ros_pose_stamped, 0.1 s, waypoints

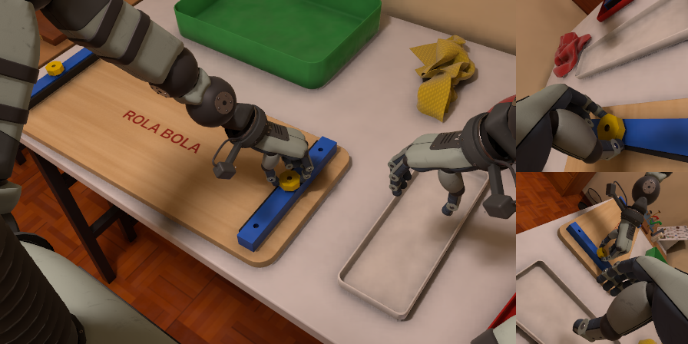R 488 -121 923, 0 0 -100, -2 100 0, 53, tips 12 6 104, 18 72 105, 3 72 105, -10 72 102. L 489 95 820, 2 -1 -100, -71 70 -2, 18, tips 10 -18 104, 12 -60 105, 5 -38 58, -9 -35 52. Base. Camera 39 -258 1485, 49 45 -75, 61 -79 -8
right_pose: {position: {x: 0.4884, y: -0.1207, z: 0.9228}, orientation: {x: 0.010, y: -1.000, z: -0.002, w: 0.001}}
right_gripper: {position: 0.0530}
right_thumb: {thumb_x: 0.0121, thumb_y: 0.0064, thumb_z: 0.1042}
right_index: {index_x: 0.0180, index_y: 0.0721, index_z: 0.1055}
right_middle: {middle_x: 0.0031, middle_y: 0.0720, middle_z: 0.1052}
right_ring: {ring_x: -0.0104, ring_y: 0.0723, ring_z: 0.1024}
left_pose: {position: {x: 0.4889, y: 0.0946, z: 0.8197}, orientation: {x: -0.384, y: 0.923, z: -0.010, w: 0.005}}
left_gripper: {position: 0.0184}
left_thumb: {thumb_x: 0.0103, thumb_y: -0.0180, thumb_z: 0.1044}
left_index: {index_x: 0.0124, index_y: -0.0600, index_z: 0.1055}
left_middle: {middle_x: 0.0051, middle_y: -0.0380, middle_z: 0.0578}
left_ring: {ring_x: -0.0086, ring_y: -0.0349, ring_z: 0.0520}
base: {forward: 0.0000, left: 0.0000, turn_left: 0.000}

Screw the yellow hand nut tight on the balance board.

right_pose: {position: {x: 0.4884, y: -0.1209, z: 0.9228}, orientation: {x: 0.015, y: -1.000, z: 0.004, w: 0.001}}
right_gripper: {position: 0.0528}
right_thumb: {thumb_x: 0.0122, thumb_y: 0.0065, thumb_z: 0.1040}
right_index: {index_x: 0.0179, index_y: 0.0721, index_z: 0.1046}
right_middle: {middle_x: 0.0031, middle_y: 0.0719, middle_z: 0.1053}
right_ring: {ring_x: -0.0104, ring_y: 0.0731, ring_z: 0.1015}
left_pose: {position: {x: 0.4885, y: 0.0950, z: 0.8209}, orientation: {x: -0.385, y: 0.923, z: -0.008, w: 0.005}}
left_gripper: {position: 0.0037}
left_thumb: {thumb_x: 0.0089, thumb_y: -0.0327, thumb_z: 0.1014}
left_index: {index_x: 0.0152, index_y: -0.0454, index_z: 0.1024}
left_middle: {middle_x: 0.0051, middle_y: -0.0381, middle_z: 0.0573}
left_ring: {ring_x: -0.0086, ring_y: -0.0349, ring_z: 0.0513}
base: {forward: 0.0005, left: 0.0000, turn_left: 0.001}
